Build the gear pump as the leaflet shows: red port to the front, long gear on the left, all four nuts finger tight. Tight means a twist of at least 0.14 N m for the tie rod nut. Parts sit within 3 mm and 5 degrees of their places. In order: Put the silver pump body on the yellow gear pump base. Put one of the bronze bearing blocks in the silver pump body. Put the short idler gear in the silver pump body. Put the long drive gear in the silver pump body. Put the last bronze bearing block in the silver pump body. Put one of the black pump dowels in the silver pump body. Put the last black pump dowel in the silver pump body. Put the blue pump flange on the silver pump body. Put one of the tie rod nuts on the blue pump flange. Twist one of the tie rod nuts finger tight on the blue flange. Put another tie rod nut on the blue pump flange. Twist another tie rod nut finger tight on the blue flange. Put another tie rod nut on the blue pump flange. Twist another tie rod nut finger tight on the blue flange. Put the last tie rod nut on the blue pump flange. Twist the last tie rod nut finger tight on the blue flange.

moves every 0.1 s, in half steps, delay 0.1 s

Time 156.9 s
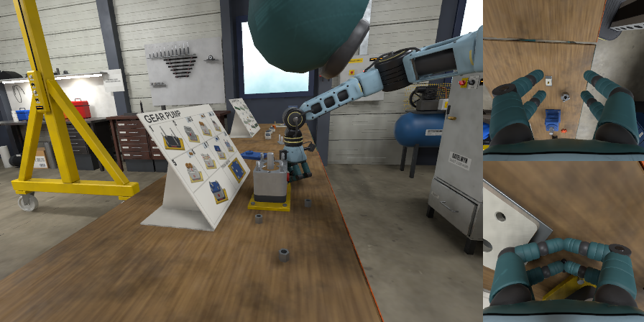C515 R543572438502600501543500410000t519494608i519506608m481508608r481493608e612487425 L493495256502600499598498483057t518537631i519464631m481463631r481537631e535471201

R537506498498568499500i500497498
R538504496498572499500
R538504494500574497500e524492505
R537504491500574497500e526492505
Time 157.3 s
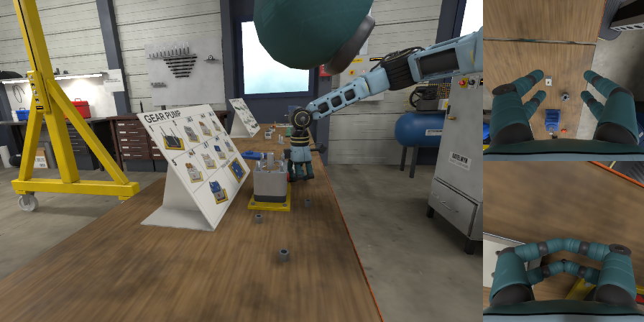C515 R549572437502600500507500400000t519494608i519506608m481508608r481493608e617486426 L493495256502600499598498483057t518537631i519464631m481463631r481537631e535471201

R535504487498574499500e519492505
R532506481498572499500t500502499e525496504
R529506479498568499500
R524506478498564499500
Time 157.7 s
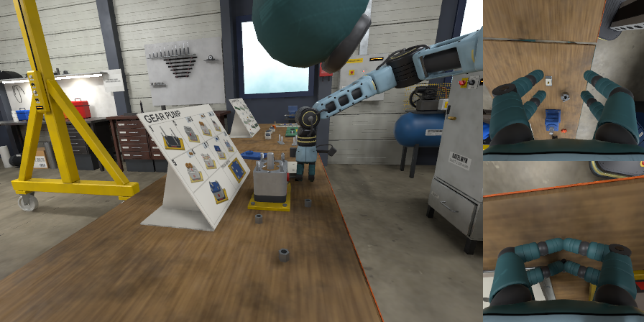C515 R554572435502600499465500406000t519494608i519506608m481508608r481493608e621485427 L493495256502600499598498482057t518537631i519464631m481463631r481537631e535471201

R520506477498558499500
R517504478498552499500
R515504481498544499500
R512504484498534499500
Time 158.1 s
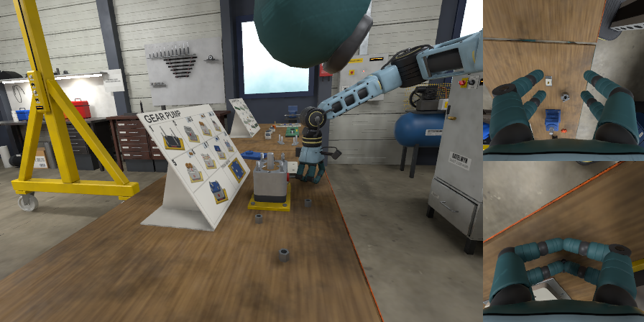C515 R557572431501600498435500424000t519494608i519506608m481508608r481493608e625485428 L493495256502600499598498482057t518537631i519464631m481463631r481537631e535472201

R508504489498524499500
hold
hold
hold
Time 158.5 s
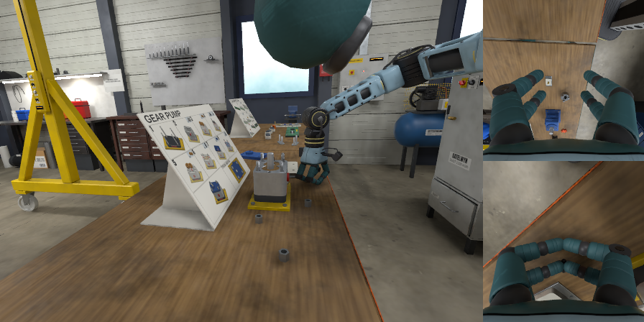C515 R558572430501600498423500436000t519494608i519506608m481508608r481493608e626485428 L493495257502600499598498482057t518537631i519464631m481463631r481537631e535472201

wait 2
Rt500500499i500499499m500498499r500502499
Rt500494500i500505500m500504500r500496500
Rt500488501i500512501m500510501r500489501
Rt500488501i500514501m500513502r500487501
Rt500490501m500512502r500488501
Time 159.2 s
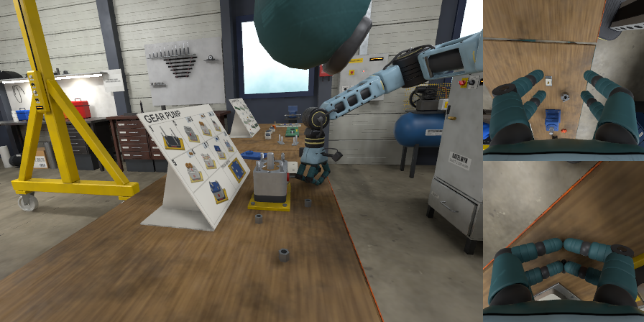C515 R558572429502600498423500436004t519489608i519510608m481510607r481490608e626485428 L493495257502600499598498483057t518537631i519464631m481463631r481537631e535472201

Rm500507501r500491501
Rt500496500m500505501r500494501
Rt500497500r500496501
R503496500m500503501r500497501
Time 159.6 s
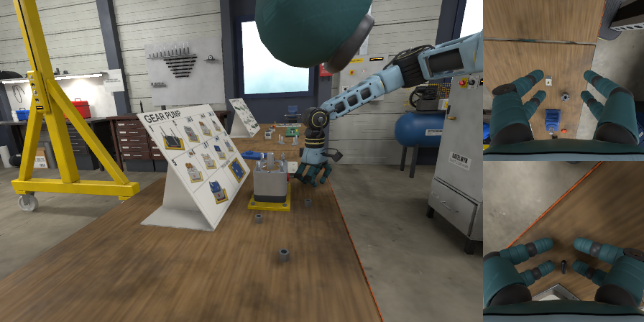C515 R558572429502600497423500436025t519479609i519521609m481521609r481479608e626485428 L494495256502600499598498483057t518537631i519464631m481463631r481537631e535472201

R502486497t500501500
R501478498500494500500t500502499i500498499m500499499r500501499
R498478499500482500500t500504499i500495498m500494498r500506498
R496484499500470500500t500503498i500494497m500493497r500507497
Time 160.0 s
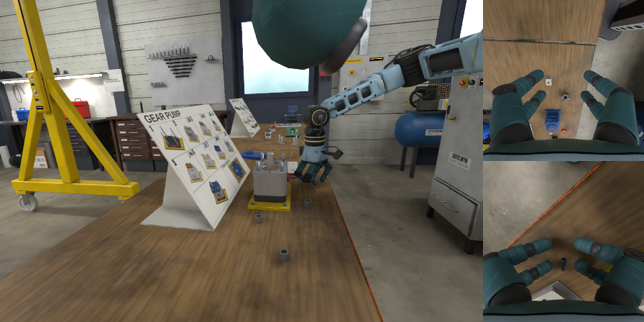C515 R558570429502600497424500435025t519479609i519520609m481522609r481477609e626484428 L493495257502600499598498482057t518537631i519464631m481463631r481537631e535472201

R494492501499460502500t500500501i500501501m500499501r500501501
R493496502499452502500
R493496502499444502500m500503502
R492496501499434502500
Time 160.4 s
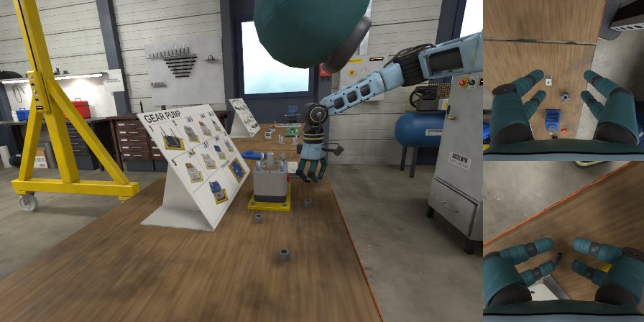C515 R557569430502600497442499419022t519480609i519519609m481519609r481480609e626484428 L493495257502600499598498483057t518537631i519464631m481463631r481537631e535472201

R490498500499424504500e486496499
R487498500499416504500
R486498502500412507500
R486498502501410506500
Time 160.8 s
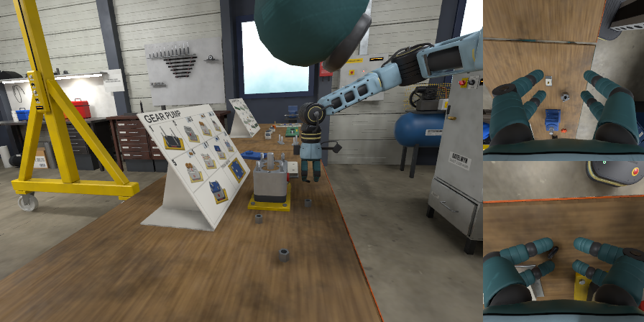C515 R555569430501600497482497402024t519480609i519520609m481520609r481479609e624484428 L494495257502600499598498483057t518537631i519464631m481463631r481537631e535471201

R488498503501410506500
R488498503501412506500
R489498502501418506500
R490500500501432506500
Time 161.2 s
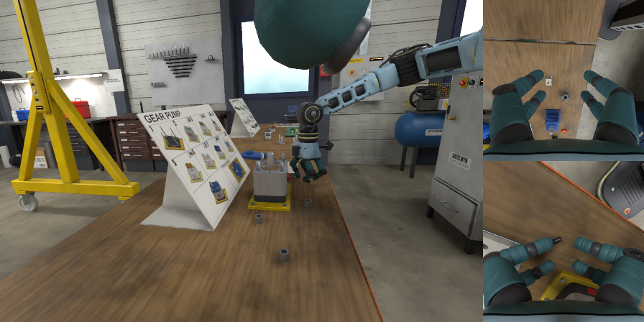C515 R552568431499600497534497406024t519480609i519520609m481520609r481479609e623484427 L493495257502600499598498483057t518537631i519464631m481463631r481537631e535471201

R493500500501448506500
R496502502502464504500
R497504500500476503500
R497504500500486503500
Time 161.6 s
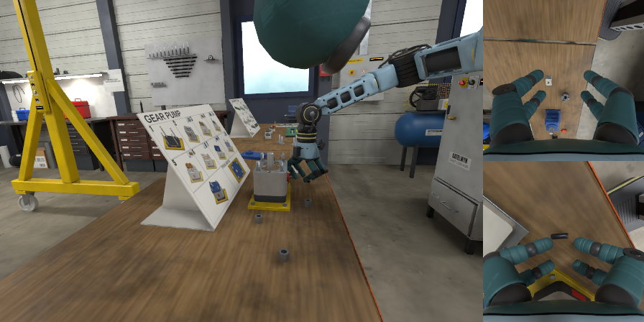C515 R550569432498600497561499420024t519480609i519520609m481520609r481479609e622485427 L493495257502600499598498482057t518537631i519464631m481463631r481537631e535471201

hold
hold
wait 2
R503502500500498500500t500498500i500502500m500502500r500498500
R502506501501496498500
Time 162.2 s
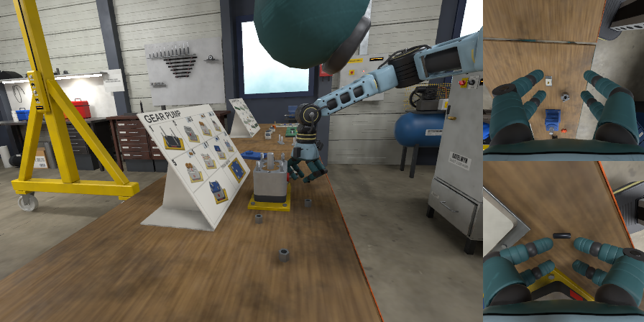C515 R550569432497600497564500423024t519480609i519520609m481520609r481479609e622485427 L493495257502600499598498483057t518537631i519464631m481463631r481537631e535471201

R502510501t500498500i500502500m500502500
R502510501
R502508501
hold
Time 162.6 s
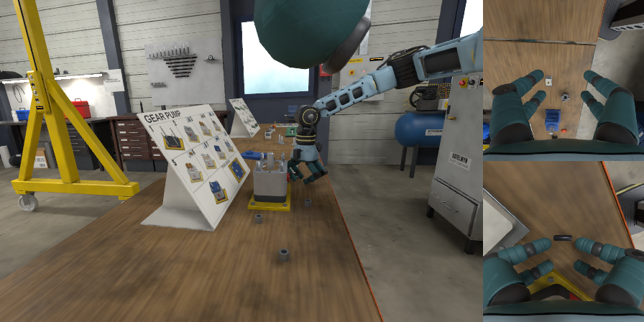C515 R550571432498600497565499424028t519478609i519522609m481522609r481478609e621486427 L493495257502600499598498483057t518537631i519464631m481463631r481537631e535471201

hold
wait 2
R504500501
hold
hold
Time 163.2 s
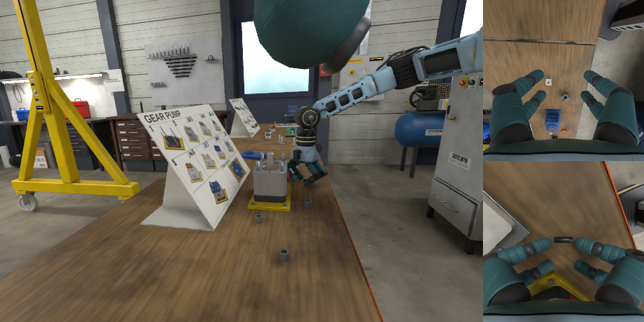C515 R550571432498600497565500424028t519478609i519522609m481522609r481478609e621486427 L493495257502600499598498483057t518537631i519464631m481463631r481537631e535471201

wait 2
Rt500505500i500495500m500495500r500505500
hold
Rt500505500i500495500m500495500r500505500
Rt500505500i500495500m500495500r500505500
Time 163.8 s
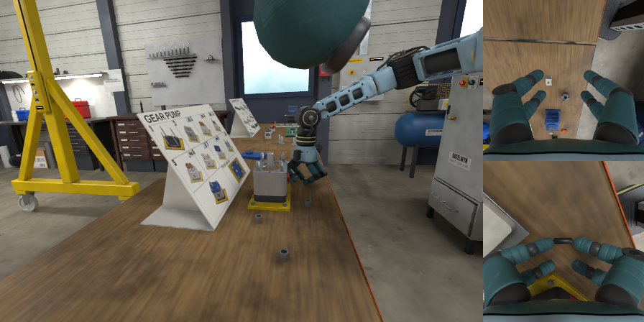C515 R550572432498600497565500424021t519482609i519519609m481519609r481481609e621486427 L493495257502600499598498483057t518537631i519464631m481463631r481537631e535471201

Rt500505500i500495500m500495500r500505500
Rt500500499i500500499m500495500r500505500
Rt500499500i500501500m500495500r500505500
Rt500498500m500495500r500505500
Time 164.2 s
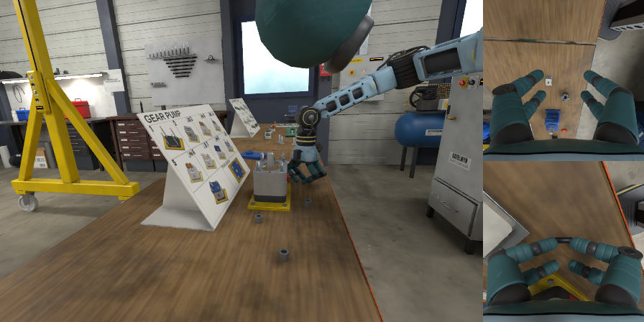C515 R550571432498600498565500424015t519485609i519516609m481514609r481486609e621486427 L494495256502600499598498482057t518537631i519464631m481463631r481537631e535471201

Rm500495500r500505500
Rm500495500r500505500
Rm500495500r500505500
Ri500499500m500499500r500501500
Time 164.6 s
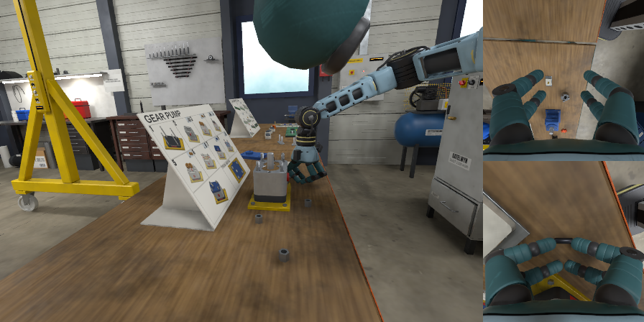C515 R550571432498600497565500424017t519483609i519517609m481508609r481492609e621486427 L493495257502600499598498482057t518537631i519464631m481463631r481537631e535471201

Rt500502499i500497498m500498498r500502498
R500498500t500503498i500495497m500498497r500502497
R500496500
Rt500503499i500497499m500497498r500503498
R501494498
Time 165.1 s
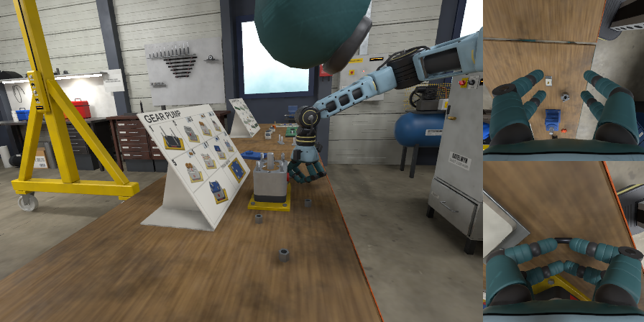C515 R550571432498600497565500424013t519485608i519515608m481506608r481493608e621486427 L493495257502600499598498483057t518537631i519464631m481463631r481537631e535471201

R503492500
R504492498i500496499
R503490500
R501490498
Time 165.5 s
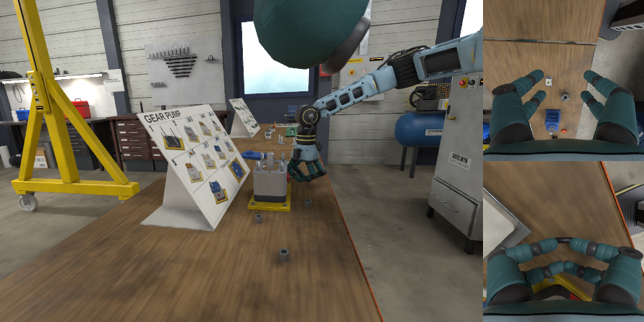C515 R550570432498600497565500424013t519486608i519515609m481506608r481494608e622485427 L493495257502600499598498482057t518537631i519464631m481463631r481537631e535471201

hold
hold
hold
R501488506
R499478512e497488500
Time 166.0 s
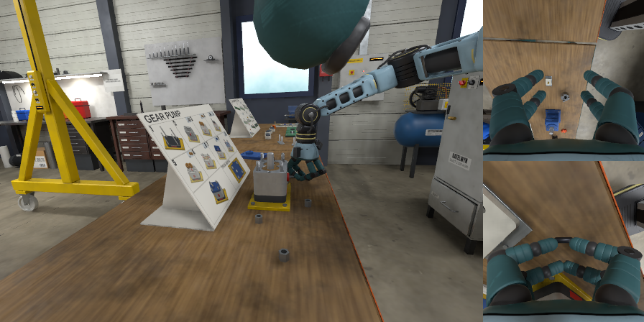C515 R550569432498600497565500424013t519486609i519515609m481506608r481494608e622485427 L493495257502600499598498483057t518537631i519464631m481463631r481537631e535471201

R493474525
R488476536499502502500
R482484547
R480490553500502500500
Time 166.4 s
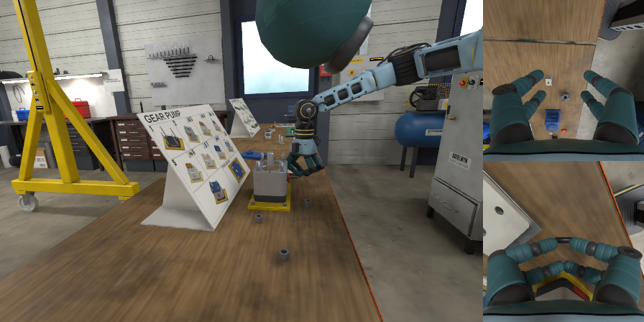C515 R549566436497600497565500424013t519486609i519515609m481506608r481494608e621484427 L494495257502600499598498483057t518537631i519464631m481463631r481537631e535472201

R482496549
R487500540502502501500
R493504530502502501500
R495508519
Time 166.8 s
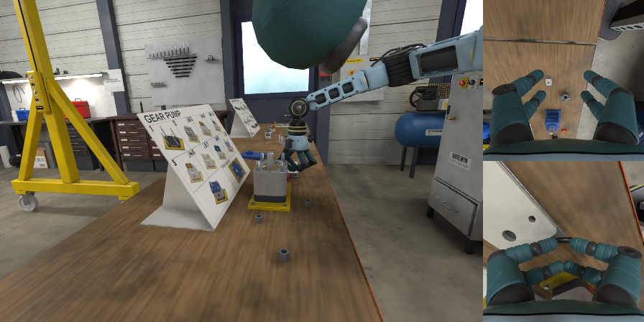C515 R545565444498600497564499423013t519486609i519515609m481506608r481494608e617484426 L493495257502600499598498482057t518537631i519464631m481463631r481537631e535471201

R499506512
hold
hold
hold
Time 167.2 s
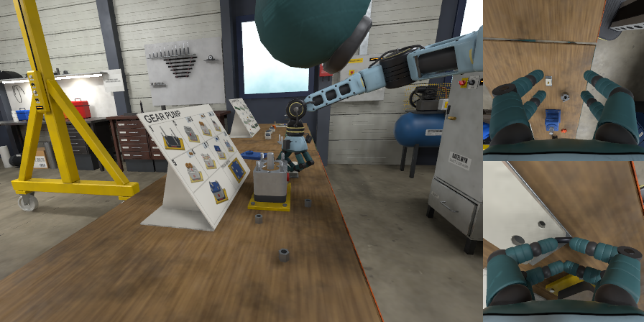C515 R544566447497600497564499423013t519486609i519515609m481506608r481494608e615485426 L493495257502600499598498483057t518537631i519464631m481463631r481537631e535472201

R503502502i500496496
R504502505
R504504505
R505504504
R503504502
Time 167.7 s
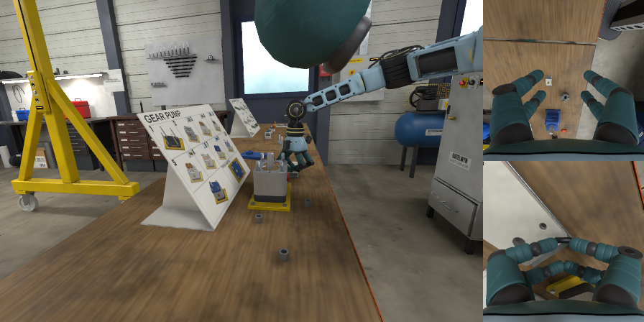C515 R545567448497600497564500423013t519485609i519515608m481506608r481494608e615485426 L493495257502600499598498483057t518537631i519464631m481463631r481537631e535472201

hold
hold
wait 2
Rt500501499i500498499m500499499r500502499
Rt500501500i500500501m500499500r500499500
